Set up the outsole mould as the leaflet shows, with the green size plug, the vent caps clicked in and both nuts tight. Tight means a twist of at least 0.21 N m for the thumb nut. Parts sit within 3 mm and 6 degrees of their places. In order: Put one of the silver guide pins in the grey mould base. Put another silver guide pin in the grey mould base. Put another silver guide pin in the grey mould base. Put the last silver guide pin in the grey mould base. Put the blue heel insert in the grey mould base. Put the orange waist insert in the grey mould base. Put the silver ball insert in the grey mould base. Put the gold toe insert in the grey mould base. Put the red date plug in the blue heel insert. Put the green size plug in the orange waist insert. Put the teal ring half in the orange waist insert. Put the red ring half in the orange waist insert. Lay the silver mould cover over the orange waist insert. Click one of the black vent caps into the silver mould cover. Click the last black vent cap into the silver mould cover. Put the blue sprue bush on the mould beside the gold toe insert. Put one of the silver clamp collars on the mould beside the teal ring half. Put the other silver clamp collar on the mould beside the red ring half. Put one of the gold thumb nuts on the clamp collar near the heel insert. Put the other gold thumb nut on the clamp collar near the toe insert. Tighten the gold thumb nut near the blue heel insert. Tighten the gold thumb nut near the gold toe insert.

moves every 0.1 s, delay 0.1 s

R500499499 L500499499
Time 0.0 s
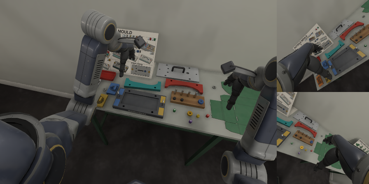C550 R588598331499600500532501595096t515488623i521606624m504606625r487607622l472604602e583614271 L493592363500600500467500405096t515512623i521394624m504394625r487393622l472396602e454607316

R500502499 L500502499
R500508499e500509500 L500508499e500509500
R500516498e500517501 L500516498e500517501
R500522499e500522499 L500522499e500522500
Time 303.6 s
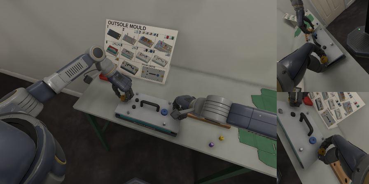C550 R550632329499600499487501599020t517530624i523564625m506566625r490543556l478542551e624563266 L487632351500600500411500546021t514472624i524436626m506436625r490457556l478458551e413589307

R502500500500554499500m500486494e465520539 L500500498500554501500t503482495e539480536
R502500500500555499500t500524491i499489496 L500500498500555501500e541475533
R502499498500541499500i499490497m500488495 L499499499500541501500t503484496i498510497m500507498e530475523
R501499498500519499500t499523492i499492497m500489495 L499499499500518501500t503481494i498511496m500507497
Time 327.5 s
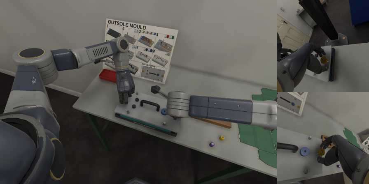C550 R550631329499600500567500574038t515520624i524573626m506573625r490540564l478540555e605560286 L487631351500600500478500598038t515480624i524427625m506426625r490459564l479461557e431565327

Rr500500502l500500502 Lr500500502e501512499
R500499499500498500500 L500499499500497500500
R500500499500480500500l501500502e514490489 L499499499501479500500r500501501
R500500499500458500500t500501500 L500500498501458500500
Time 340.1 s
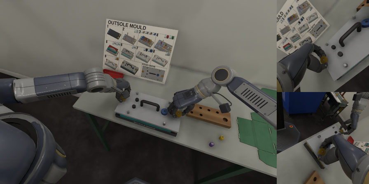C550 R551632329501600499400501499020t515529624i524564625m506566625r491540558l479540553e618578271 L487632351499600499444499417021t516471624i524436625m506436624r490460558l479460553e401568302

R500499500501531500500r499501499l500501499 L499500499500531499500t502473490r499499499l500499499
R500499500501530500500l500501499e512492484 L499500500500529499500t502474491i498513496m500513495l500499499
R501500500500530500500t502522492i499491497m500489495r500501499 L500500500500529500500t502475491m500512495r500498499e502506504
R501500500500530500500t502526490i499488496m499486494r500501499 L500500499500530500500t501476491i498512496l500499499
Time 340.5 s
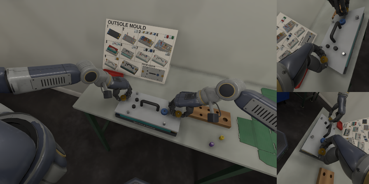C550 R550632329500600499411501545020t515529624i523564625m506566625r490541557l478542551e624577262 L486632351500600500412500452021t516471624i524435625m506435625r490459557l478459551e399557301

R501500500500532500500t502527489i498488496r500502499e505494493 L500500499500533500500t501477492m500511495e506525507
R501500500500535500500 L500500499499536500500
R501500500500536500500t501525491i498489497 L500499499499537500500t500478492r499499500
R501500500500538500500t502526490i498488496 L500499499500538500500e521512522
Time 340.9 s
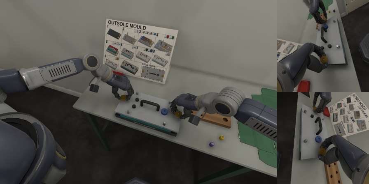C550 R550632329500600499443501582020t516530623i523564625m505566625r490543556l478542551e627573259 L487632352500600500400500500021t516471624i523435625m506435625r490457556l478458551e402566304

R501500500500541500500t501526490m500486494 L500500499500540500500
R501499500500545499500t501525490 L500500499500544500500t501477492e532500530
R502499500500550499500i499489496 L500500499500550501500
R502500500500554500500 L500500499500554501500t501476491m499513495e545494532
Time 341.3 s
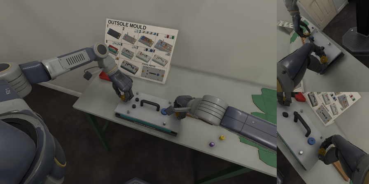C550 R550632329499600499503501600020t516530624i523564625m506566625r490543556l478542551e622580265 L487632351500600500420500560021t515471624i523435625m506435625r490457556l478458551e413569315

R502499500500556500500 L500499498500555501500
R502499499500543499500t501525491i498490497m500487495 L500499498500542500500
R502499498500521498500 L500499498500520500500
R502499498
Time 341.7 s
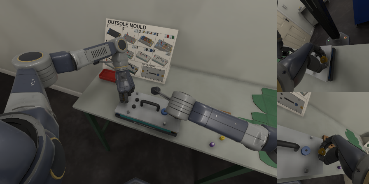C550 R550632329498600500566501575020t515529624i524563624m506565625r490543556l478542551e605589277 L487632351500600500476500597020t515471624i523436625m505435625r490457556l478458551e430567326

hold
L501499498500500501500
Rt501524491i498491497m499488495
hold
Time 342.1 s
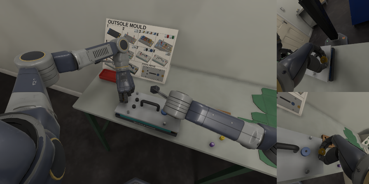C550 R550632329499600500568500574020t516529624i524564625m506565625r490543556l478542551e604589279 L487632351500600500478500598020t515471624i523436625m505435625r490457556l478458551e431567326

Rt500512497i499495499m500494498 Lt500487497i499506499m500506498
Rt500500501i501500500m501500500 Lt501500500i500500501m500501500
Rt500499500i500501500m500501500 Lt500501500i500499500m500499500
Rt500498500i500503500m500503500 Lt500502500i500497500m500497500
Rt499497499i500504500m500504500 Lt500502499i500496499m500496499
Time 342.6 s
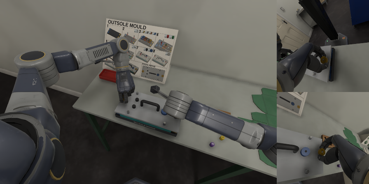C550 R550631329500600500568500574023t516527625i524565625m507566625r490543556l478542551e604589279 L487632351499600500478500598024t515473624i523435626m505434625r490457556l478458551e431567327

Rt499494499i500507500m500506500r500499502l500499501 Lt500506500i500493500m500493500r500501502l500501501
Rt499493500r500497503l500500503 Lt500506500i500495500m501495500r500502506l501502505
Rt499496500r500499505l500499504 Lm501497501r500501504l500501504
Rr500499503l501497504 Lt500501500i500499500r501503504l501502504
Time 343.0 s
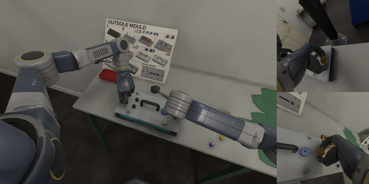C550 R550631329500600500567500574035t515521624i524572625m506572625r490542558l478541552e604589279 L487632351499600500478500598035t515478624i523428625m505428625r490458558l478459552e431567327

Rr500500502l501498505 Lr500502504l501501504
R500499499500487500500r500501504e512493493 L500500499500488500500r500501505l501501504e492499496
R500500499500465501500r500500504e531486478 L500500499501465500500
R500500499500450501500r500500502l500500502 L500499499501450500500i500499500
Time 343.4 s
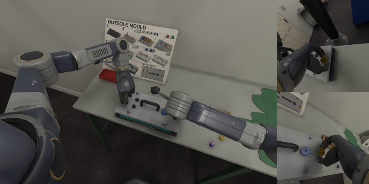C550 R550632329500600500561500579038t515520624i524573625m506573625r490541562l479539558e606588278 L487632351499600500471500596037t515480624i523427625m506427625r490460564l479461558e429567326

R500499498500446500500r500500502e540481462 L500498498500445499500l500500501e456507470
R500498498501448500500r500499501 L500498498500448499500
R500499498501453501500e525470475 L500499499500454499500e467499471
R501500499500457501500r500499501 L500499500500458499500
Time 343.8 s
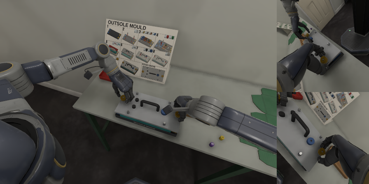C550 R550632329500600499489501599038t515520624i524573625m506573625r490541565l478539560e622580264 L487632351499600500412499548038t515479624i523427625m506427625r490460566l479461559e412570314

R501499500500461501500 L500499500500461500500
R501498500500465501500 L500499499501464500500m500499500e484486483
R501498500500466501500 L500500499501466500500e489469490
R500498500501469501500 L500500498500469500500
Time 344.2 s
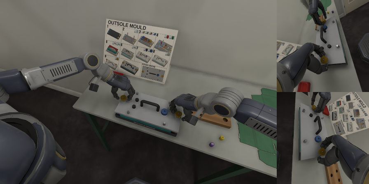C550 R551632329501600498435502576038t515520624i524573625m506573625r490540566l478539560e627569260 L487632351499600500400499490038t515479624i523427625m506427625r490460566l478461560e402566304

R500499500501473501500 L500499499500473500500e502466501
R500500499500475501500e494507509 L500499499501475499500
R500499499500476501500 L500499498500476499500e507472504
R500499499500476500500 L501499497499477500500e503494503
